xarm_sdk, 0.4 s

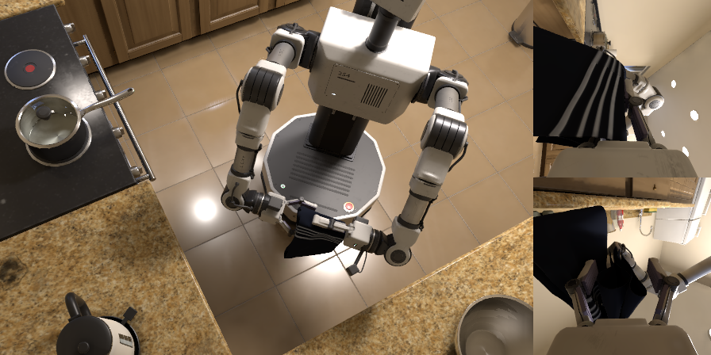R 590 -36 1001, 0 100 -9, -100 0 0, 76. L 619 -21 1089, 0 -100 9, 0 9 100, 3. Camera 1111 -107 2317, -42 -6 -91, -29 95 8
right.set_servo_cartesian([590.0, -36.1, 1001.0, -178.8, 84.9, -88.7])
right.set_gripper_position(669)
left.set_servo_cartesian([619.1, -20.6, 1089.4, 84.9, 0.2, 0.0])
left.set_gripper_position(25)

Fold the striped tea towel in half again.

right.set_servo_cartesian([590.7, -22.9, 1020.5, -178.2, 85.0, -88.2])
left.set_servo_cartesian([619.0, -20.7, 1089.5, 85.0, 0.2, 0.0])
left.set_gripper_position(0)
